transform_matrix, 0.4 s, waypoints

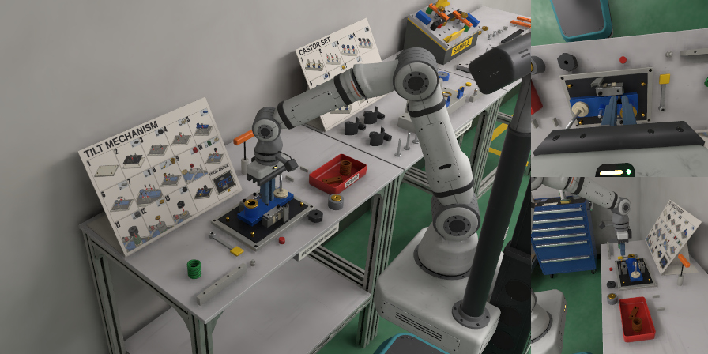R 487 234 111, 0 0 -100, 8 100 0, 8. Camera -320 1263 1081, 51 -64 -57, -78 -62 0
matrix: -0.997 0.076 0.001 0.487 0.076 0.997 0.003 0.234 0.000 0.003 -1.000 0.111; gripper: 0.008

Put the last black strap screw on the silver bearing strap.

matrix: -0.997 0.075 0.003 0.487 0.075 0.997 0.000 0.232 -0.003 0.000 -1.000 0.083; gripper: 0.000
